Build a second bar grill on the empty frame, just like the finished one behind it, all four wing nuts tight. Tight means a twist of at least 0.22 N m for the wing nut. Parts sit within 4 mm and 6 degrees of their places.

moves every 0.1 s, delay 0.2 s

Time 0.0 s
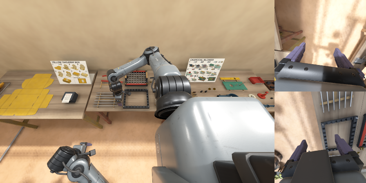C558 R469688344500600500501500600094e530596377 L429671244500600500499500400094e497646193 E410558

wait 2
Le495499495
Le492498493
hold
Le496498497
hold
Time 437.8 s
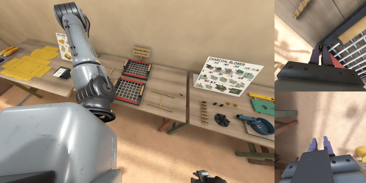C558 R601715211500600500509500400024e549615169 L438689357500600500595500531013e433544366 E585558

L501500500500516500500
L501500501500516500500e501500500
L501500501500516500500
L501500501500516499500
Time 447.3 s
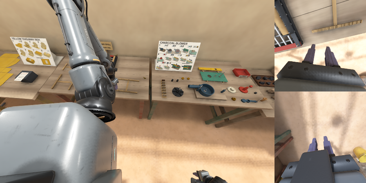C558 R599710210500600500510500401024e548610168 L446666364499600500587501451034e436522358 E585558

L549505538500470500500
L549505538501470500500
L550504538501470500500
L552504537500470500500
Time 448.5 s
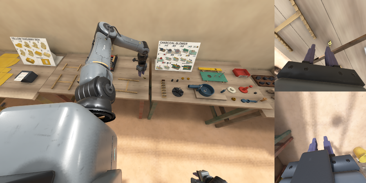C558 R599710210500600500510500401024e548610168 L508673410500600499571501570034e456563376 E585558

L514522509501493500500
L510516506501495500500
L506510504501497500505
L502505502500499500515
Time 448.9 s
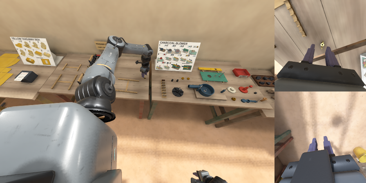C558 R599710210500600500510500401024e548610168 L516683415500600499561501579037e465578375 E585558

hold
hold
hold
L500500500500500500492
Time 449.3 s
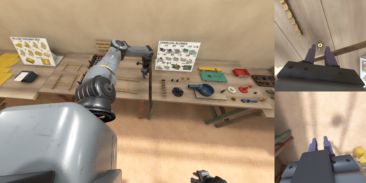C558 R599710210500600500510500401024e548610168 L517686416500600499559501581032e468582375 E585558

hold
hold
hold
hold
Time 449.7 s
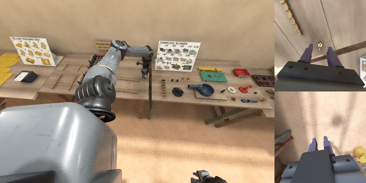C558 R599710210500600500510500401024e548610168 L517686416500600499559500581048e468582375 E585558

L500504500
L499508500501500500496
L498510500
L498511500500501500500
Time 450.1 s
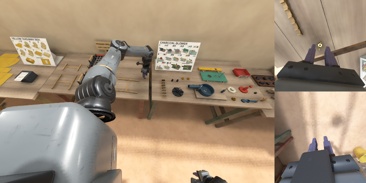C558 R599710210500600500510500401024e548610168 L517686416500600499559500581032e468582374 E585558

L500511500
L501510500500500500496
L500509500
L500507500
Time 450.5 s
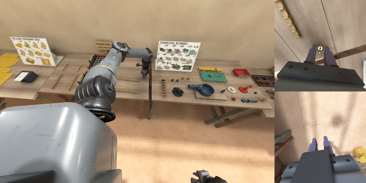C558 R599710210500600500510500401024e548610168 L517691416500600500560500580028e469585374 E585558

hold
hold
hold
hold
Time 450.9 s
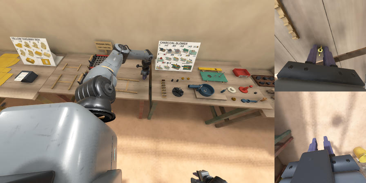C558 R599710210500600500510500401024e548610168 L517694416500600500559500580024e470587373 E585558

L500500500500500500476
hold
hold
hold
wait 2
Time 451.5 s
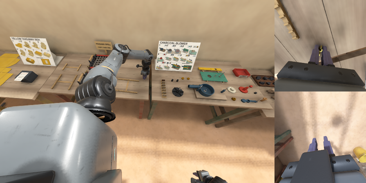C558 R599710210500600500510500401024e548610168 L517694416500600500559500580014e470587373 E585558

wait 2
L499496500
L499490500
L499482501
L499475500
L496470498500496500500
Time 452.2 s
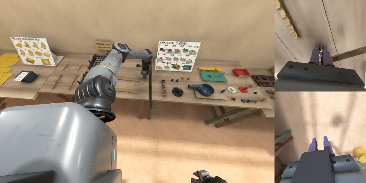C558 R599710210500600500510500401024e548610168 L517692416500600500559500580013e469585374 E585558

L491467496500491500500
L486465493500486500500
L481466491499482499500
L477470489499480499500
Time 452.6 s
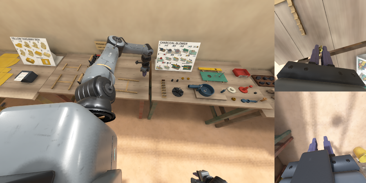C558 R599710210500600500510500401024e548610168 L515679415500600501554499584013e463575376 E585558

L474477487499478500500e476463495
L470486484499474500500e475469493
L465493482499471500500
L460496480500469500500
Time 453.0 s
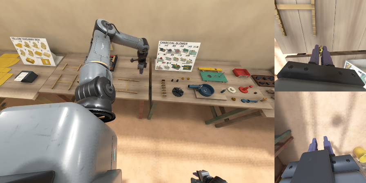C558 R599710210500600500510500401024e548610168 L505666410501600501527499596013e453557375 E585558

L458498479500468500500
L457500478499468500500
L457500479499468500500
L457500480499468499500
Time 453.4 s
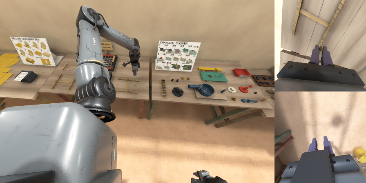C558 R599709210500600500510500401024e548610168 L488664401500600501480499598013e442544370 E585558

L457500481500468499500
L456500481500468500500
L455500480499468500500
L456500480499468500500
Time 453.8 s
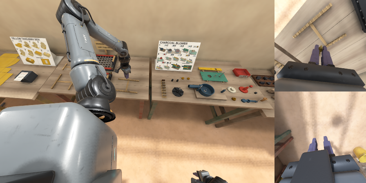C558 R599710210500600500510500401024e548610168 L470664392501600501436500577013e430536363 E585558

L456501480500468500500e471493480
L457501480500468500500e471495478
L458501479499468500500
L461500480499470500500
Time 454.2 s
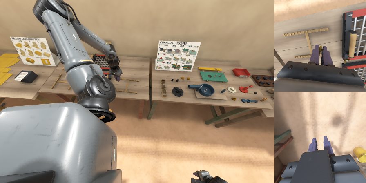C558 R599710210500600500510500401024e548610168 L450664383501600501407500538013e418532355 E585558

L464500482500472500500
L470502484500476500500
L477504486500481500500e497494493
L481507490500485500500e508493503
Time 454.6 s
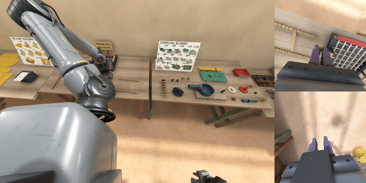C558 R599710210500600500510500401024e548610168 L433665374501600500400501492013e408530345 E585558

L484510492500488500500e508498507
L486513493500490500500e501505505
L487514495500491500500
L490513496500493500500
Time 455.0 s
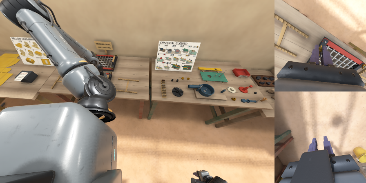C558 R599710210500600500510500401024e548610168 L424668369501600500405501467013e408528344 E585558

L493510497500496500500
L497505499500498500500
hold
L500500500
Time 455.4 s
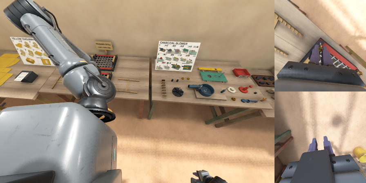C558 R599710210500600500510500401024e548610168 L420674367501600500409501458013e406533345 E585558

hold
hold
L501503500
L501507500500500501500
L501509500
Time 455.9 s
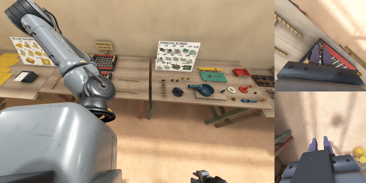C558 R599710210500600500510500401024e548610168 L419674367501600500410501457013e406533345 E585558

L501509499
L500508499
L499506500
L500504501
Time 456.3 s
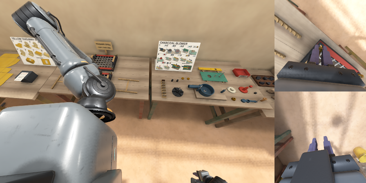C558 R599710210500600500510500401024e548610168 L420678367500600500410500457013e406536347 E585558

L500501500
hold
hold
hold
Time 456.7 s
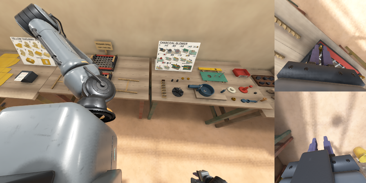C558 R599710210500600500510500401024e548610168 L420679367500600500410500457013e406538348 E585558

hold
hold
L499500500
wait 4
L500501500
L500502500
L500502500
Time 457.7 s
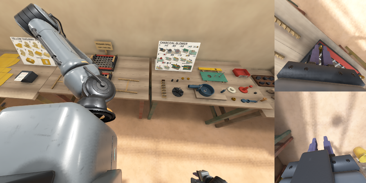C558 R599710210500600500510500401024e548610168 L419679367500600500410500457013e406538348 E585558

L500502500
L500502501
L500502501
L500502500
